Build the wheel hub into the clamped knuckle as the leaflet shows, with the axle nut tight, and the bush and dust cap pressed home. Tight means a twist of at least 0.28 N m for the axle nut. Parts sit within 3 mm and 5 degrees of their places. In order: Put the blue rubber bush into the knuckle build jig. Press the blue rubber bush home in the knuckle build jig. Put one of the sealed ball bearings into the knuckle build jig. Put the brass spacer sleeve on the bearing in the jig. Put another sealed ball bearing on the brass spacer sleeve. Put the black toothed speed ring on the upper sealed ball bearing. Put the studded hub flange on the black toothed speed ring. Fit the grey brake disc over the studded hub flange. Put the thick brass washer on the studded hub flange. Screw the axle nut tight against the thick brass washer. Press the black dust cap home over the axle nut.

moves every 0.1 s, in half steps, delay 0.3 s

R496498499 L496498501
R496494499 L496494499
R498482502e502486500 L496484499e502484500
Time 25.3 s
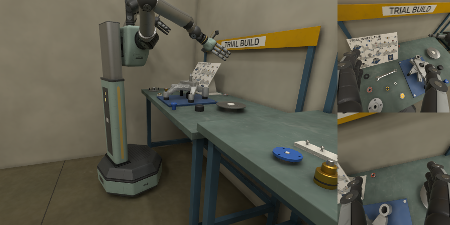C516 R587500580580555525522512403126t500425645i523574647m500574647r477574647e474437517 L497451680583556492493496400126t500576645i523426647m500426647r477426647e410418753

R498468502e504468501 L496470499e502468500
R496456501e502458500 L496456501e500458500
R496446499e498454502 L496446501e498456500
R496446499e498456502 L496448501e500456498
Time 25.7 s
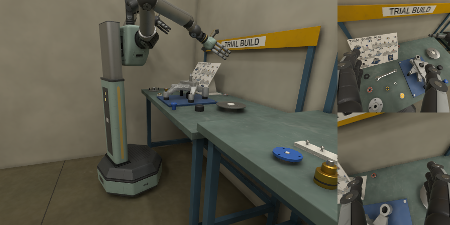C516 R587497580580555525522512403126t500425645i523574647m500574647r477574647e474434517 L497448680583556492493496400126t500576645i523426647m500426647r477426647e410414752

R496450499e500456500 L496452499e500456498
R498456502e502458500 L498458500e502458500
R498458502e502458500 L498460500e502458500
R498458502e502460500 L496460501e500460500
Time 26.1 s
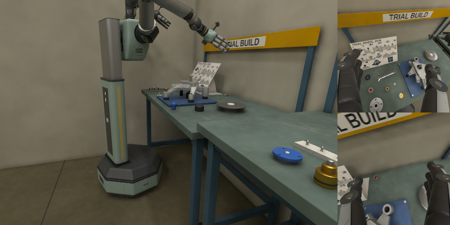C516 R587486580580555525522512403126t500425645i523574647m500574647r477574647e473424517 L497437680583556492493496400126t500576645i523426647m500426647r477426647e409405752

R496458499e500460500 L496458501e500460500
R496456499e500460500 L496456501e500460500
R496458501e502460500 L496460499e502460500
R498466502e504462499 L496468499e502462502
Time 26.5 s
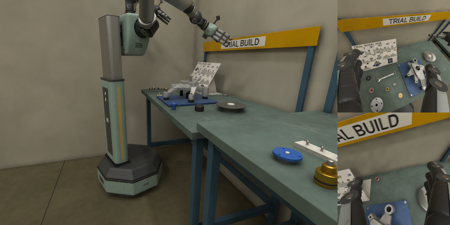C516 R587477580580555525522512403126t500425645i523574647m500574647r477574647e473415517 L497428680583556492493496400126t500576645i523426647m500426647r477426647e409396752

R498482500e506474497 L496482499e504472503
hold
hold
R496496501
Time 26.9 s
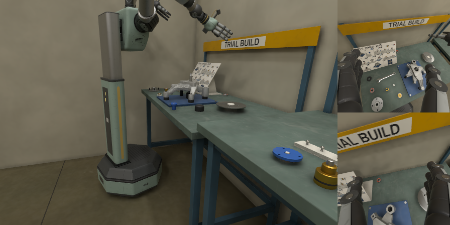C516 R587471580580555525522512403126t500425645i523574647m500574647r477574647e474408517 L497422680583556492493496400126t500576645i523426647m500426647r477426647e410388752

hold
hold
L496498501e508506503
Le522512505
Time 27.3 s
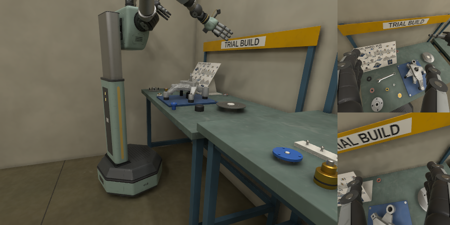C516 R587471580580555525522512403126t500425645i523574647m500574647r477574647e474407517 L497422680583556492493496400126t500576645i523426647m500426647r477426647e410388752

Le531516506
L500502498498500502500
L510510489489502505500
L521522479481504509500e513512508
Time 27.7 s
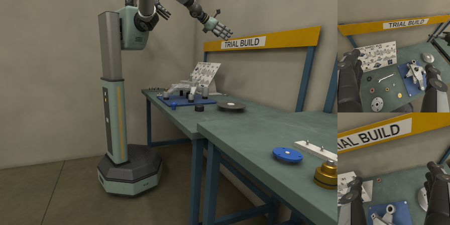C516 R587471580580555525522512403126t500425645i523574647m500574647r477574647e474408517 L497421680583556492493496400126t500576645i523426647m500426647r477426647e414390753

L539538467469506516500e527522512
L555546457459508520500e554544518
L566550447452510524500e574564521
L569546443447510521500
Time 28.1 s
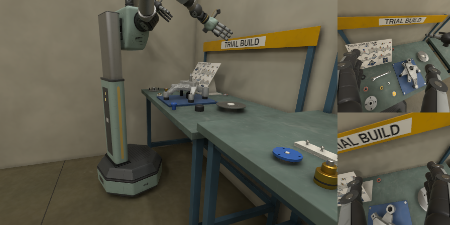C516 R587470580580555525522512403126t500425645i523574647m500574647r477574647e474407517 L503427675578560482492482402126t500576645i523426647m500426647r477426647e418393755

L567532439437504515500
L563514438430498510500
L561496442426496506500
L560480448427492504500
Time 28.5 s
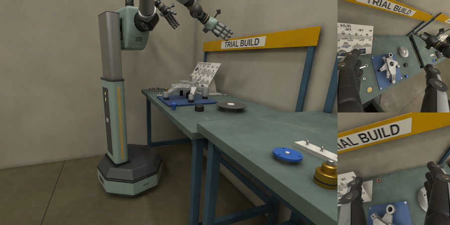C516 R588471580579555525522512403126t500425645i523574647m500574647r477574647e474408517 L518436662566559454493444417126t500576645i523426647m500426647r477426647e434409758

L556464459427488504500
L551452471427484502500
L542442488427482502500
L536436503427482502500
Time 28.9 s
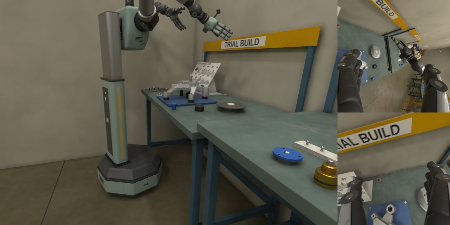C516 R587471580580555525522512403126t500425645i523574647m500574647r477574647e473407517 L531433650567532433501410457126t500576645i523426647m500426647r477426647e446430760

L530428516427480502500e518574490
L526428528429480504500
L521430539427480504500
L517434551426482506500
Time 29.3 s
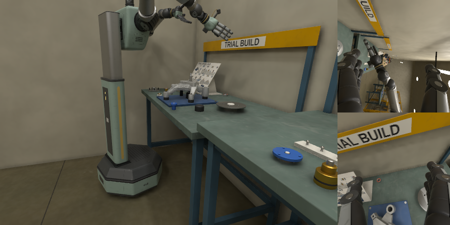C516 R587471580580555525522512403126t500425645i523574647m500574647r477574647e473407517 L541419650576499435506401509126t500576645i523426647m500426647r477426647e451447758

L511436564428484506500
L506440572428484506500
L501450577428484508500
L499458581428486508500
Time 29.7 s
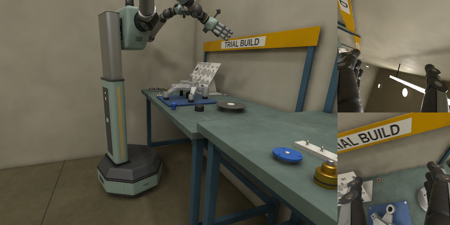C516 R587471580580555525522512403126t500425645i523574647m500574647r477574647e473407517 L546405660585474454507420559126t500576645i523426647m500426647r477426647e453460755

R496498499 L496468586426488506500
L491476590428490506500
L487484595426490506500
L485492595426492506500e503538478
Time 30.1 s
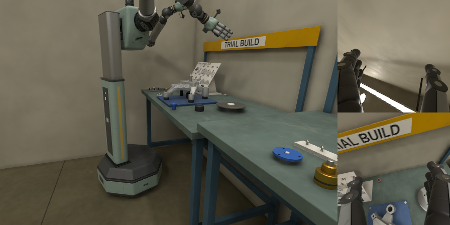C516 R587471580580555525522512403126t500425645i523574647m500574647r477574647e473407517 L547396678590462481504462592126t500576645i523426647m500426647r477426647e455471750

L483502593426492506500e503536478
L481510590429492504500
L480518586429494502500
L478524586427496502500
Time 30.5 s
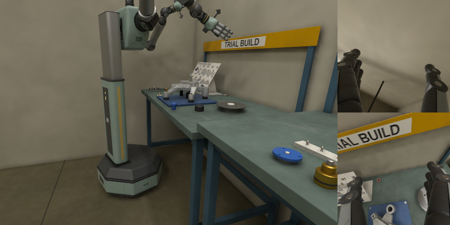C516 R587471580580555525522512403126t500425645i523574647m500574647r477574647e473407517 L545394699593464507498516599126t500576645i523426647m500426647r477426647e455480745

L476532583427496502500
L475540579427496500500
L473544575427496500500
L472550573428494498500
